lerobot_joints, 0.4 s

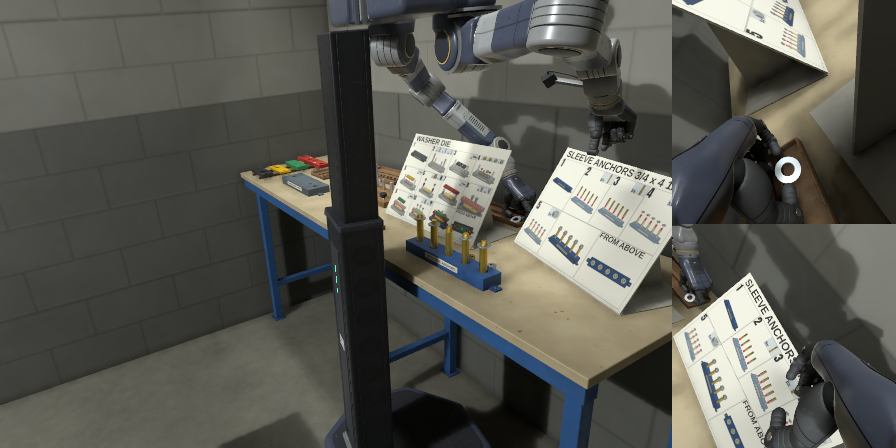R joints 88 95 -104 125 79 -39 11, 384 -249 315, 0 0 -100, 87 50 0, 22, tips 17 21 107, 17 73 108, 6 44 74, -10 40 66, -22 40 60. L joints 42 59 -124 57 132 -32 -90, 461 157 11, -1 0 -100, -25 97 0, 23, tips 17 -21 106, 16 -73 108, 6 -44 74, -10 -40 66, -21 -39 59. Torso joints 807. Base. Camera -400 -1125 595, 19 91 -35, 97 -24 -8
{"right_j1.pos": 88.0, "right_j2.pos": 94.8, "right_j3.pos": -104.5, "right_j4.pos": 125.1, "right_j5.pos": 78.8, "right_j6.pos": -38.9, "right_j7.pos": 10.8, "right_grip.pos": 23, "right_thumb_x.pos": 17.0, "right_thumb_y.pos": 20.7, "right_thumb_z.pos": 106.5, "right_index_x.pos": 16.6, "right_index_y.pos": 72.6, "right_index_z.pos": 107.9, "right_middle_x.pos": 6.1, "right_middle_y.pos": 43.5, "right_middle_z.pos": 74.2, "right_ring_x.pos": -9.7, "right_ring_y.pos": 40.2, "right_ring_z.pos": 65.7, "right_little_x.pos": -21.7, "right_little_y.pos": 39.5, "right_little_z.pos": 59.5, "left_j1.pos": 42.3, "left_j2.pos": 58.7, "left_j3.pos": -123.9, "left_j4.pos": 56.8, "left_j5.pos": 131.7, "left_j6.pos": -31.8, "left_j7.pos": -90.5, "left_grip.pos": 24, "left_thumb_x.pos": 16.9, "left_thumb_y.pos": -20.7, "left_thumb_z.pos": 106.3, "left_index_x.pos": 16.5, "left_index_y.pos": -73.0, "left_index_z.pos": 107.7, "left_middle_x.pos": 6.0, "left_middle_y.pos": -43.7, "left_middle_z.pos": 73.8, "left_ring_x.pos": -9.8, "left_ring_y.pos": -39.8, "left_ring_z.pos": 66.2, "left_little_x.pos": -21.5, "left_little_y.pos": -39.0, "left_little_z.pos": 59.2, "t1.pos": 806.7, "forward.pos": 0.0, "left.pos": 0.0, "turn_left.pos": 0.0}

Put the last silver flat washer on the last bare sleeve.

{"right_j1.pos": 88.0, "right_j2.pos": 94.8, "right_j3.pos": -104.5, "right_j4.pos": 125.0, "right_j5.pos": 78.8, "right_j6.pos": -38.9, "right_j7.pos": 10.9, "right_grip.pos": 23, "right_thumb_x.pos": 17.0, "right_thumb_y.pos": 20.6, "right_thumb_z.pos": 106.5, "right_index_x.pos": 16.5, "right_index_y.pos": 71.8, "right_index_z.pos": 107.9, "right_middle_x.pos": 6.1, "right_middle_y.pos": 43.5, "right_middle_z.pos": 74.3, "right_ring_x.pos": -9.7, "right_ring_y.pos": 40.3, "right_ring_z.pos": 65.7, "right_little_x.pos": -20.8, "right_little_y.pos": 39.1, "right_little_z.pos": 59.9, "left_j1.pos": 42.2, "left_j2.pos": 58.1, "left_j3.pos": -123.7, "left_j4.pos": 56.3, "left_j5.pos": 131.6, "left_j6.pos": -31.8, "left_j7.pos": -90.8, "left_grip.pos": 23, "left_thumb_x.pos": 16.8, "left_thumb_y.pos": -20.7, "left_thumb_z.pos": 106.3, "left_index_x.pos": 16.1, "left_index_y.pos": -73.1, "left_index_z.pos": 107.8, "left_middle_x.pos": 6.0, "left_middle_y.pos": -43.7, "left_middle_z.pos": 73.9, "left_ring_x.pos": -9.8, "left_ring_y.pos": -39.9, "left_ring_z.pos": 66.3, "left_little_x.pos": -21.3, "left_little_y.pos": -38.9, "left_little_z.pos": 59.2, "t1.pos": 806.7, "forward.pos": 0.0, "left.pos": -0.1, "turn_left.pos": 0.0}
